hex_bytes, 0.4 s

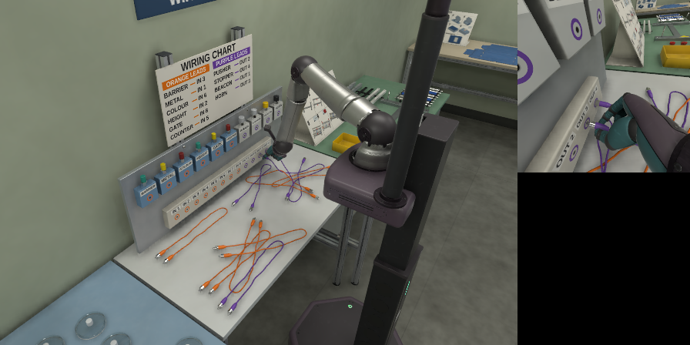R 31 975 1509, -60 75 28, 56 14 82, 1, tips 17 36 124, 16 59 126, 7 45 63, -11 43 56, -22 42 51. Base. Camera 1055, 0 58 82, 100 0 0

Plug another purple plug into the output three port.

7D77FE7DD800800800FFF7F575585C7DC8B78608008008008037FC7F4800800800800800800
